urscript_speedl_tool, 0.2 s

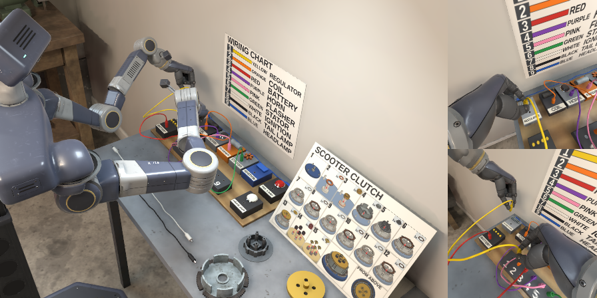R -101 956 1321, -33 92 21, 54 0 84, 0, tips 14 36 124, 16 58 126, 7 45 63, -11 43 56, -22 42 51. L -99 952 1503, 26 91 -31, -81 4 -58, 0, tips 15 -36 125, 16 -57 126, 6 -45 63, -10 -43 56, -22 -42 51. Base. Camera 1114, 2 63 77, 100 -4 0

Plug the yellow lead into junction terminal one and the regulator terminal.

speedl(in_tool([-0.020, 0.044, 0.133, 0.07, 0.57, -0.10]), a=5) # right
rq_move(255) # right
set_thumb([0.000, 0.000, 0.000]) # right
set_index([0.000, 0.000, 0.000]) # right
set_middle([0.000, 0.000, 0.000]) # right
set_ring([0.000, 0.000, 0.000]) # right
set_little([0.000, 0.000, 0.000]) # right
speedl(in_tool([-0.063, -0.047, 0.138, -0.14, 0.54, -0.04]), a=5) # left
rq_move(255) # left
set_thumb([0.000, 0.000, 0.000]) # left
set_index([0.000, 0.000, 0.000]) # left
set_middle([0.000, 0.000, 0.000]) # left
set_ring([0.000, 0.000, 0.000]) # left
set_little([0.000, 0.000, 0.000]) # left
set_base([0.000, 0.000, 0.00])
